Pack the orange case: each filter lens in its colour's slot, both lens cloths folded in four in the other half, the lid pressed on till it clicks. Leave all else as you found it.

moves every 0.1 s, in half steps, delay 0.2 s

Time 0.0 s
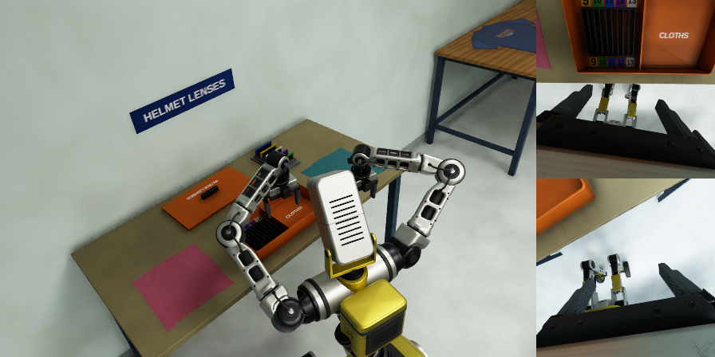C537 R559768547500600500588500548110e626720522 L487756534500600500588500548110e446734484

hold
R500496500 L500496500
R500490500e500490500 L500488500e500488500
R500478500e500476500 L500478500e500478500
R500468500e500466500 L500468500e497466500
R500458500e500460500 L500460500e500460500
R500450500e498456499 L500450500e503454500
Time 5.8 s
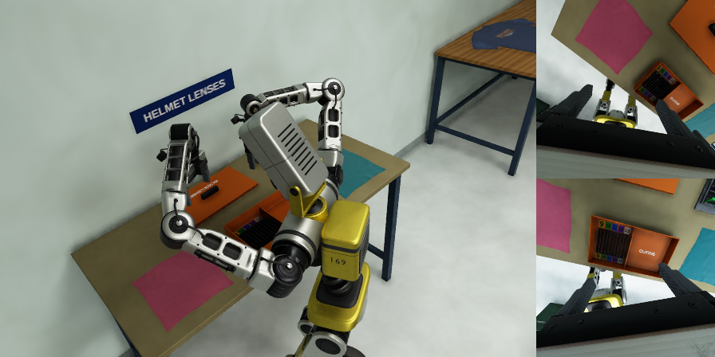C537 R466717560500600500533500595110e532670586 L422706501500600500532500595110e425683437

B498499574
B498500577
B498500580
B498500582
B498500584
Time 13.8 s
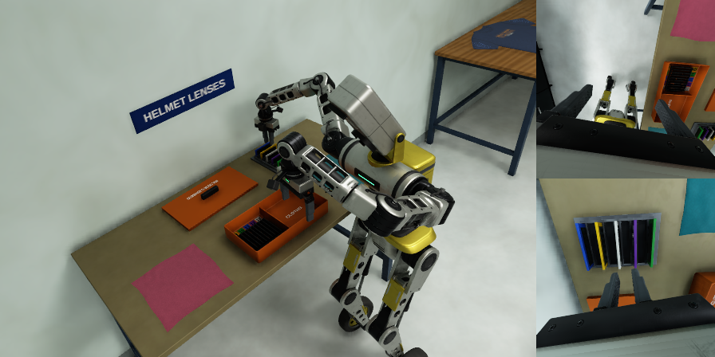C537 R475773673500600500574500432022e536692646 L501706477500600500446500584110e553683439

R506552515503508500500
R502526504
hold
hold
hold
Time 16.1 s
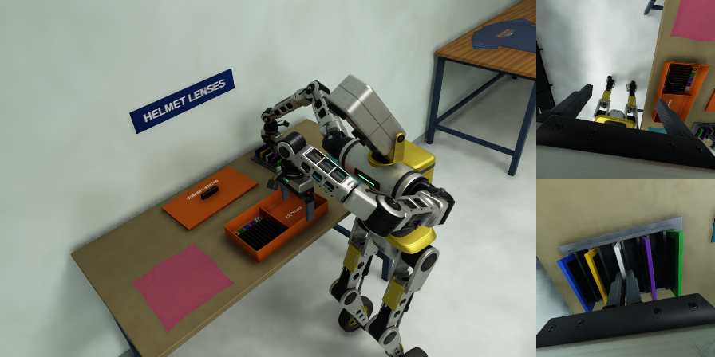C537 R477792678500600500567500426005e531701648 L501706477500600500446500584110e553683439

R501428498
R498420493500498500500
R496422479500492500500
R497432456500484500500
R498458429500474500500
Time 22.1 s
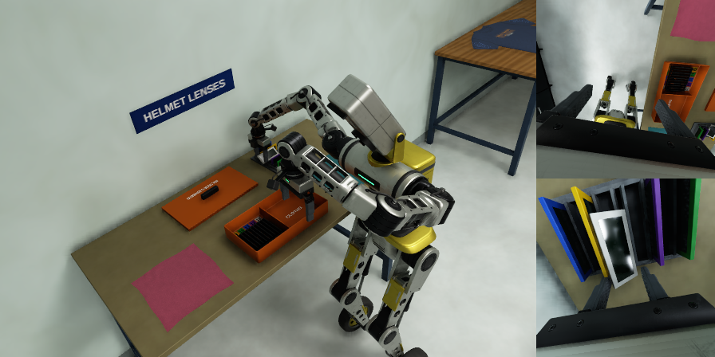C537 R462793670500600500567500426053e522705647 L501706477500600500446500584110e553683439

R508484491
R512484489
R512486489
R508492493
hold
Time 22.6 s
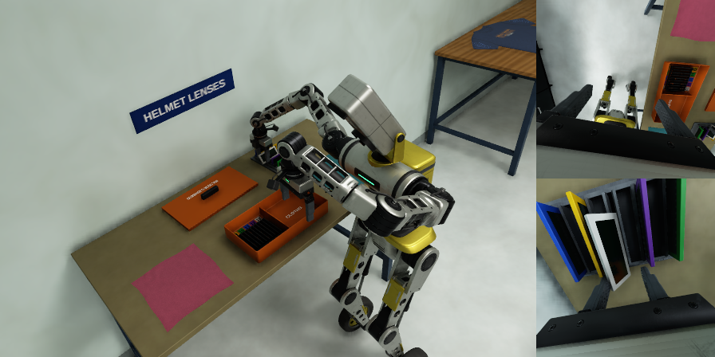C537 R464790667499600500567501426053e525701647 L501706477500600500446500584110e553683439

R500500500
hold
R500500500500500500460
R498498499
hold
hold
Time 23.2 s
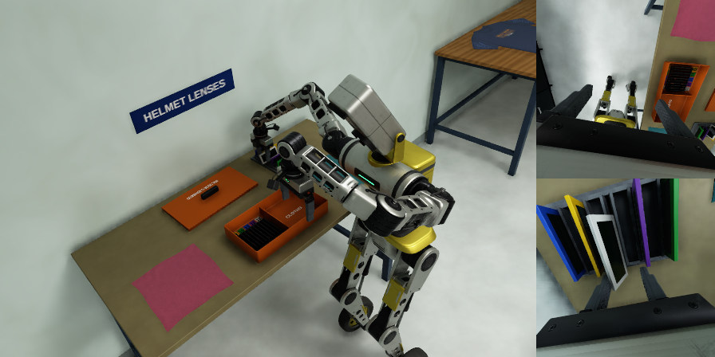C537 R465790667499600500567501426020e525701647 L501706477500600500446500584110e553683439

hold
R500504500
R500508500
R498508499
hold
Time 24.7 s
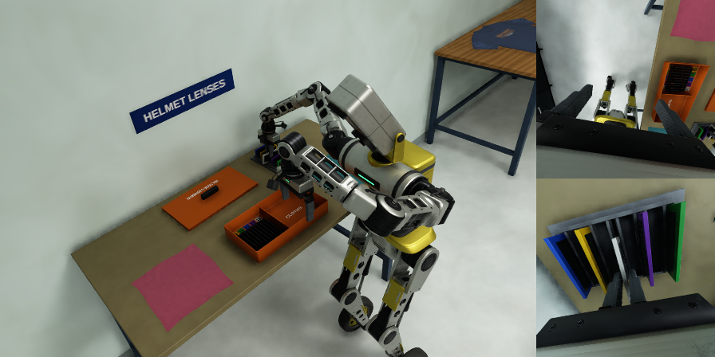C537 R472791674491599492567500426013e534702649 L501706477500600500446500584110e553683439

R500500500
hold
R500500500500500500487
hold
hold
hold
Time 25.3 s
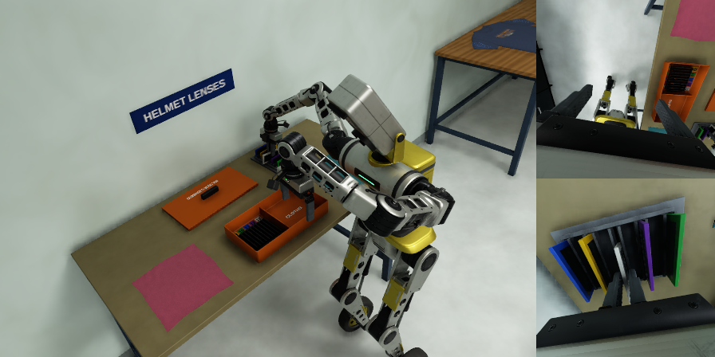C537 R473791675490599492567501426005e534702649 L501706477500600500446500584110e553683439

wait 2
R500496500
R500472500
R500442500e520482498
R500422500500498500500
R501420493500496500500
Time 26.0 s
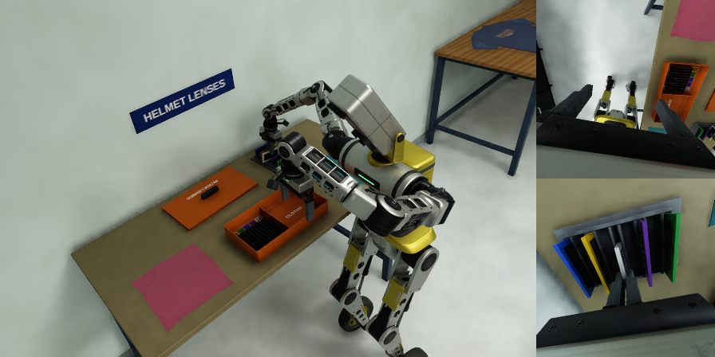C537 R473784675490599492567501426005e536700648 L501706477500600500446500584110e553683439

R501430464501488498500
R500444436503476500500
R501468410506466499500
R499488396506462499500
R498500391506460499500
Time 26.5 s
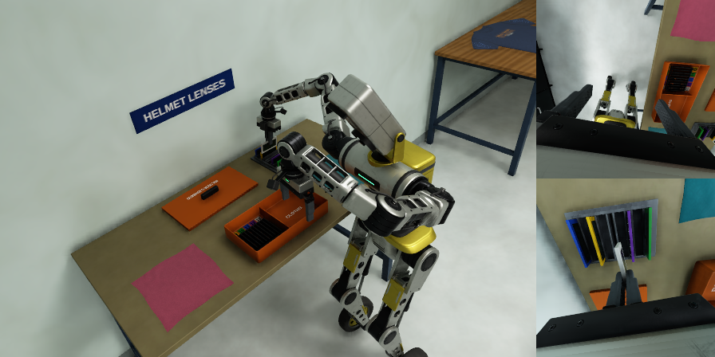C537 R473768662491599493579503438005e543690645 L501706477500600500446500584110e553683439

R498502391506460499500
R498500391506458499500e495492496
R498498391506458499500
R500498389506460499500
R500500389506460499500
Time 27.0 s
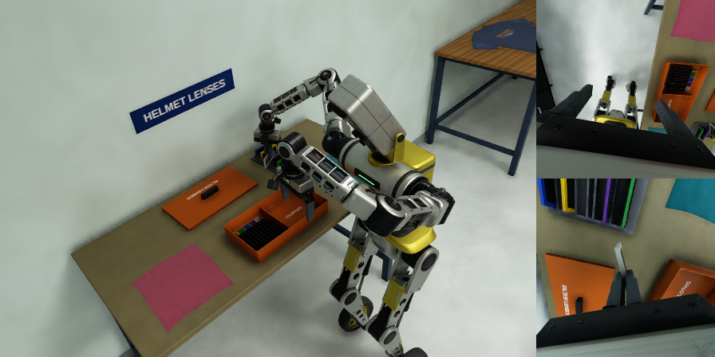C537 R472768632494600497596505473005e542686643 L501706477500600500446500584110e553683439

R501502390506458499500
R503502392506460499500
R501502390506460499500
R498502391506460499500
R497500392506458499500
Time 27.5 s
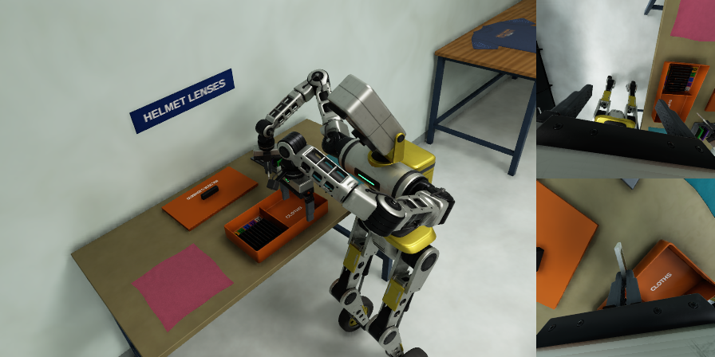C537 R473768603495600501599505511005e529687643 L501706477500600500446500584110e553683439

R499498396506460499500e404574492
R499500409506464499500
R497502421506470499500
R496504425506472499500
R496508425503472500500
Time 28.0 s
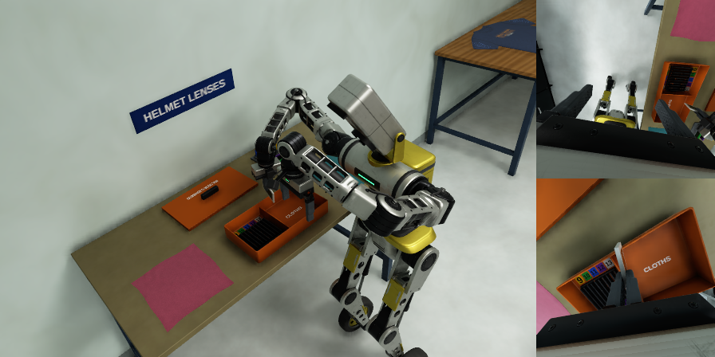C537 R472768577495600506589502545005e504708639 L501706477500600500446500584110e553683439

R496512425503472500500e430622428
R499526435504476501500e448576434
R500550449504480501500e468546454
R503566471503488500500
R503566490
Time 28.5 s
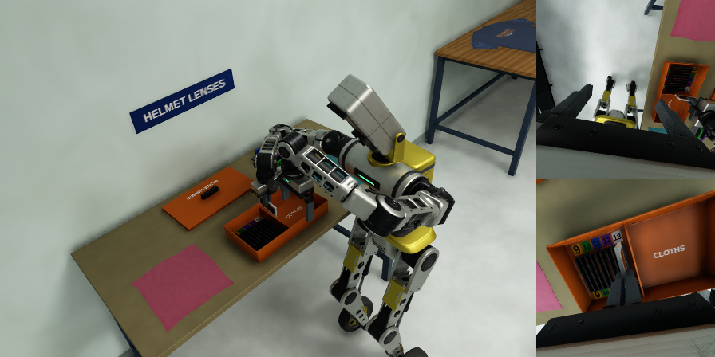C537 R471775559493599508576500564005e487736624 L501706477500600500446500584110e553683439

R503548500
hold
R500504500
R500500500
hold
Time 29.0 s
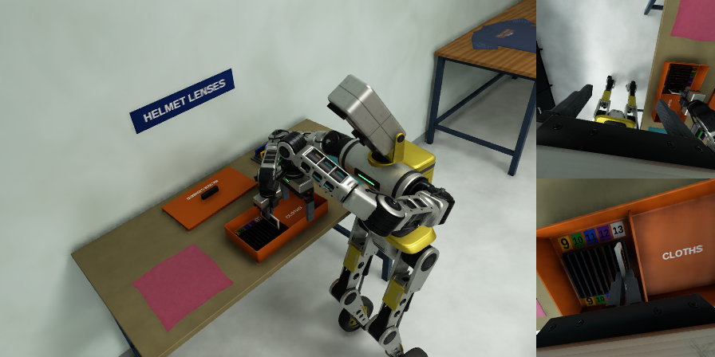C537 R471785557493599508575500566005e488739623 L501706477500600500446500584110e553683439

hold
R500502500
R500506500
R500510500500498500500
R500512500
R500512500
R500512500
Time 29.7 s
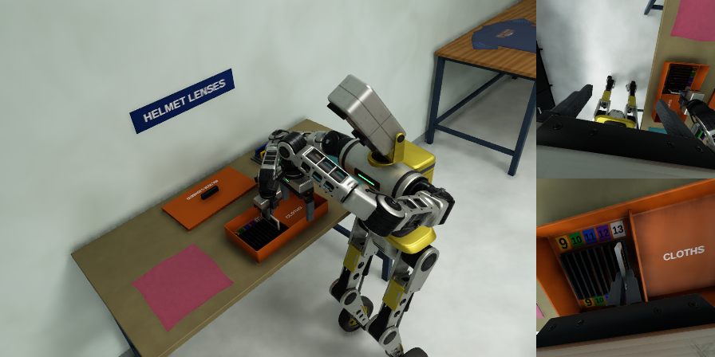C537 R471787558493599508575500567005e488739624 L501706477500600500446500584110e553683439

R501510498
R501510498
R501510498
R503510497
R507506495
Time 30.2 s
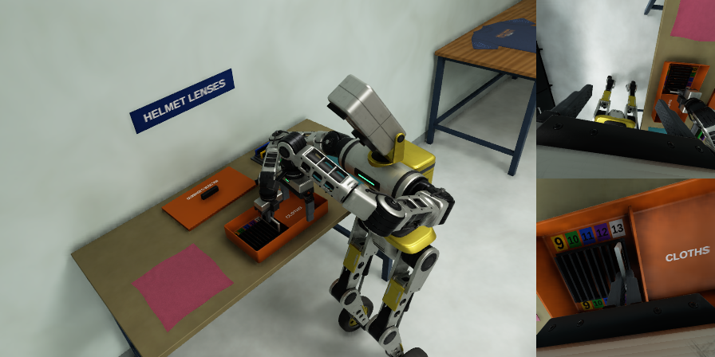C537 R472790557493599508575500566005e489740624 L501706477500600500446500584110e553683439

R505506497497500497500
R504508498492500494500
R501510498491500492500
R501510498491498492500
R501510498491498492500
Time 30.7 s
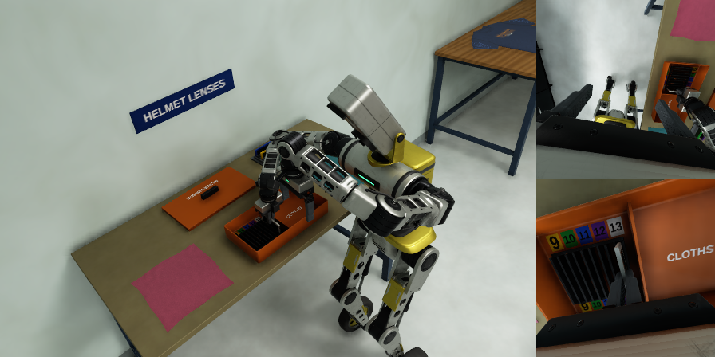C537 R472792557495600505575500566005e490740625 L501706477500600500446500584110e553683439

R503508500493500492500
R503504500
hold
hold
R501500498498500499517
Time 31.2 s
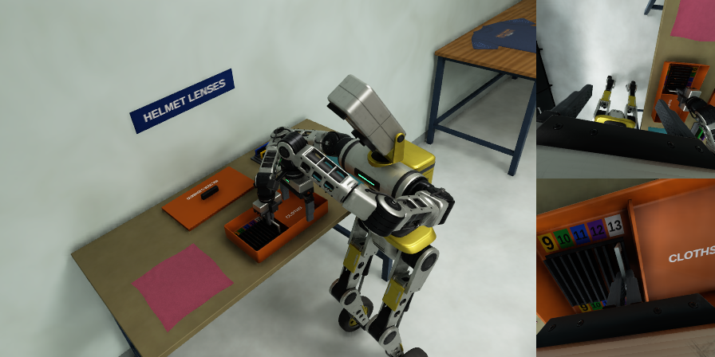C537 R472794558499600501575500566005e491738627 L501706477500600500446500584110e553683439

hold
hold
hold
R500490500
R500466500
R500440503
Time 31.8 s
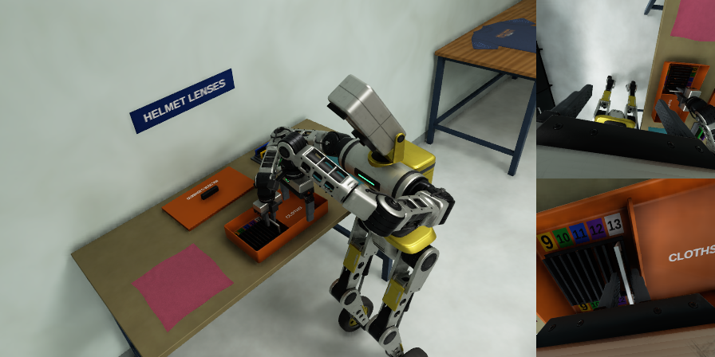C537 R472793557500600500575500566022e491738627 L501706477500600500446500584110e553683439

R502424510500504500500
R501424527500510500500
R503438554500520500500
R507458578500530500500
R510478593500536500500e586364562
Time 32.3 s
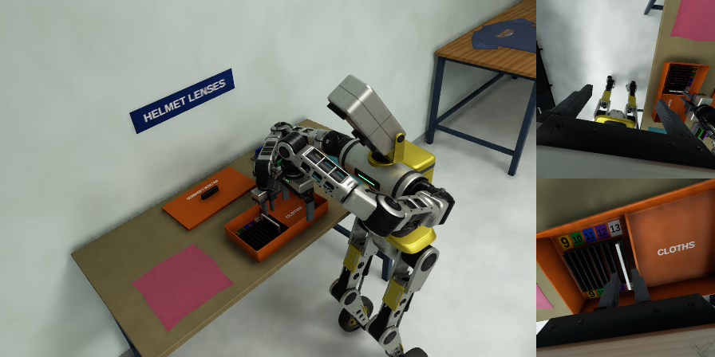C537 R472776561499600500578501562022e494727632 L501706477500600500446500584110e553683439

R511492601500540500500e598366544
R511500607500542500500e605382529
R510502608500542500500e600410517
R511500607500542500500
R513500605500542500500
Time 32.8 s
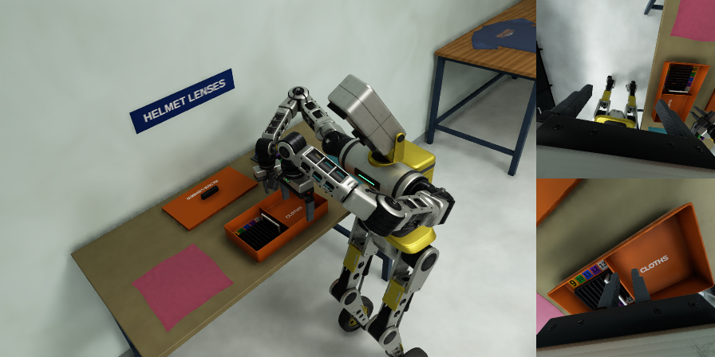C537 R475773588499600500595501531022e519694643 L501706477500600500446500584110e553683439

R511502604501540498500
R507502603501540498500
R508502604500542500500
R510502606500542500500
R511500604500542500500
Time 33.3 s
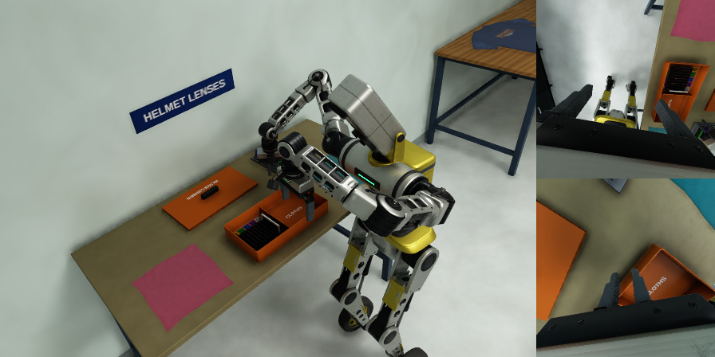C537 R478773616500600500600500492022e538685643 L501706477500600500446500584110e553683439

R511496604500542500500
R511496604501540498500
R511498607501540498500
R511498607502542501500e511514506
R511504604502540501500e502514507
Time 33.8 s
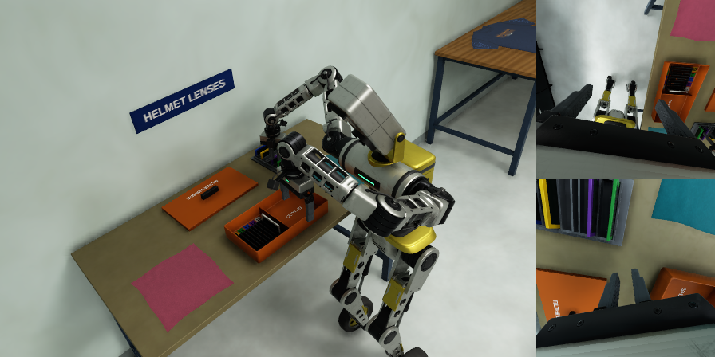C537 R481773645500600499589500454022e545684642 L501706477500600500446500584110e553683439

R510518593501536498500e484514507
R505534576501530498500
R502550548502520501500
R502550523502508501500
R501528506
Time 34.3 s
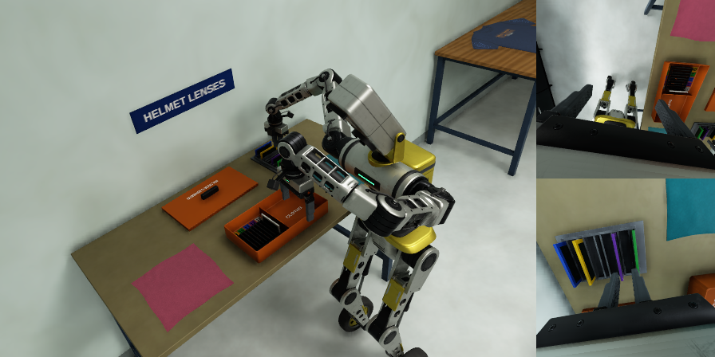C537 R484778669500600500569500428022e542690645 L501706477500600500446500584110e553683439

hold
hold
hold
hold
R492518494500502500500
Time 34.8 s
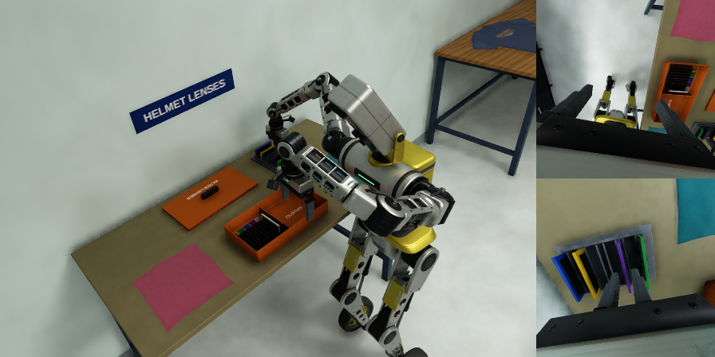C537 R484783671500600500568500427022e541691646 L501706477500600500446500584110e553683439

R487534487
R490546490
R498546496
R500528500
R500510500
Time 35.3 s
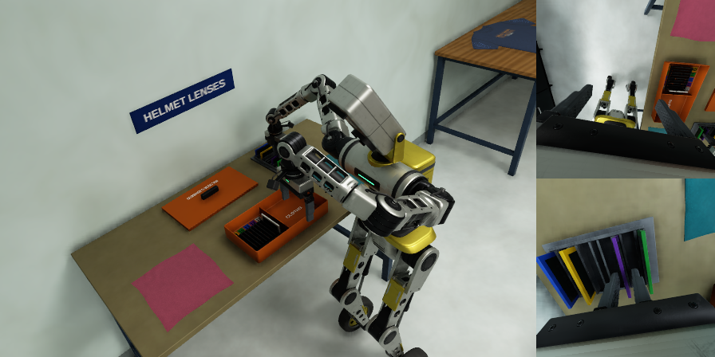C537 R482792669500600500567500426022e536695647 L501706477500600500446500584110e553683439

hold
hold
R500500500500500500478
hold
hold
hold
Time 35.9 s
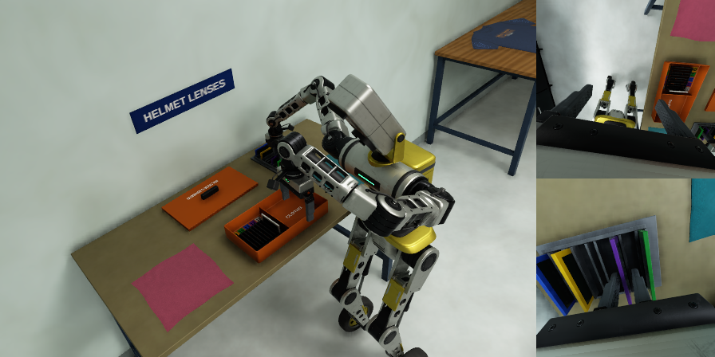C537 R482793669499600500567501426006e536695647 L501706477500600500446500584110e553683439

hold
hold
R501494498
R500470500
R502442501
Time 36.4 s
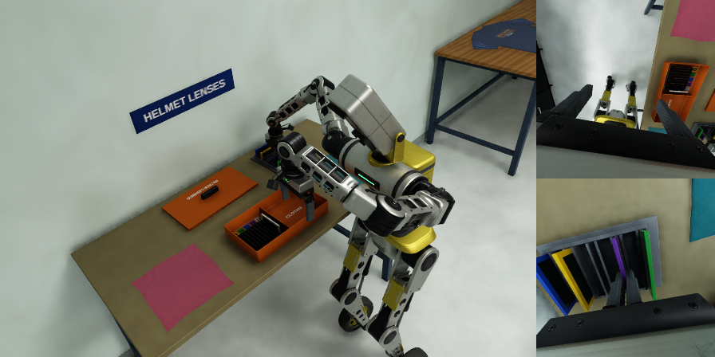C537 R482793669499600500567501426005e536695647 L501706477500600500446500584110e553683439

R502422501
R501416496500498500500
R497422475500490500500
R494434447500480500500
R491460418501468498500e517474485
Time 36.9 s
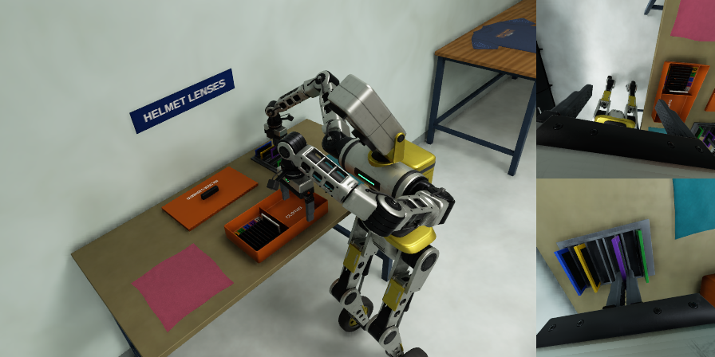C537 R482775668499600500568501427005e542686643 L501706477500600500446500584110e553683439

R487486399503462500500e505484491
R486500391503458500500
R487500389503458500500
R484500389503458500500
R482500392503458500500
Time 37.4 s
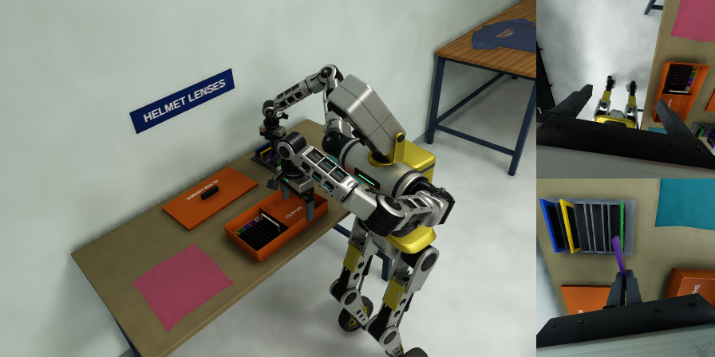C537 R479768643499600503588502453005e543680640 L501706477500600500446500584110e553683439

R482498392501458498500
R484498392501458498500
R486500391502460501500
R484500389502460501500
R486500391503458500500
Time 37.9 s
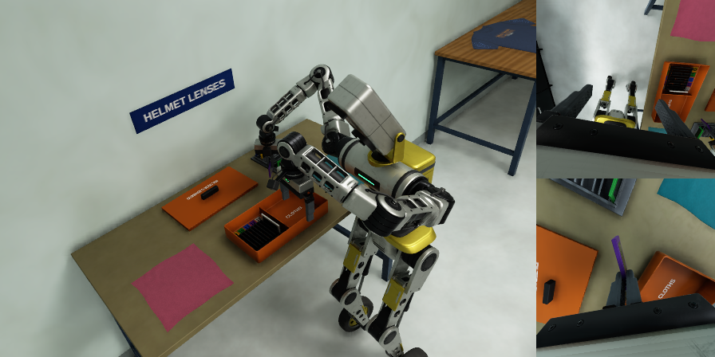C537 R474768614498600506600502491005e531681640 L501706477500600500446500584110e553683439

R488500390501458498500e415556500
R488500390501458498500
R486500393503460500500
R488500413502468501500
R491500438500478500500
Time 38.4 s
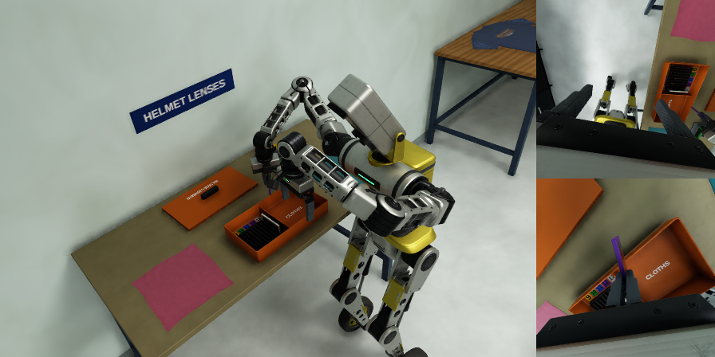C537 R471768584497600507595501530005e507699639 L501706477500600500446500584110e553683439

R494500454500482500500e445656466
R494502457502482501500
R491504441502478501500e449608433
R489512419503470500500e441576414
R488526413503468500500e446544418
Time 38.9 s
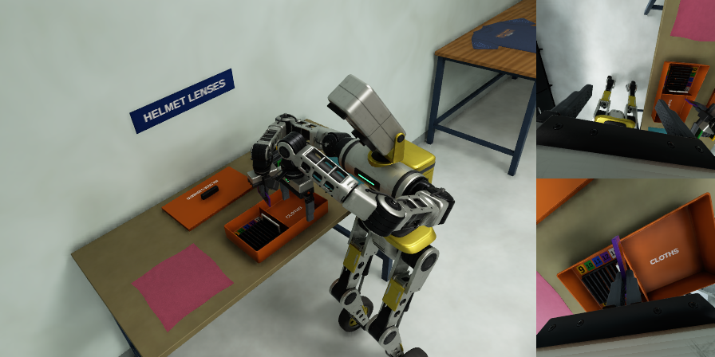C537 R468768568494600507587501549005e491735628 L501706477500600500446500584110e553683439

R492550434502476501500e469518452
R496566463500486500500e490502484
R500566487e503498505
R500552500499498502500
R500526503
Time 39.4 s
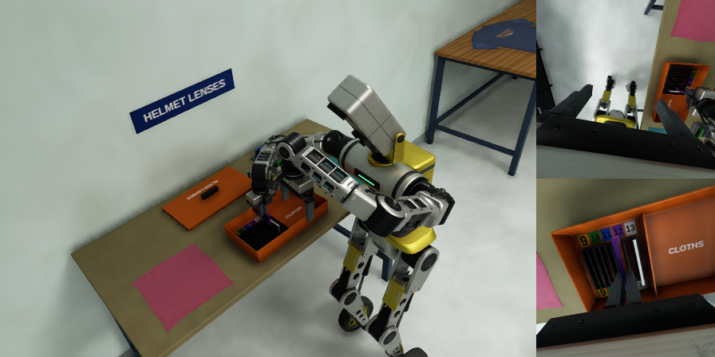C537 R466780552493599508575499566005e484741616 L501706477500600500446500584110e553683439

hold
hold
hold
hold
R509500492
R516500487498500499500
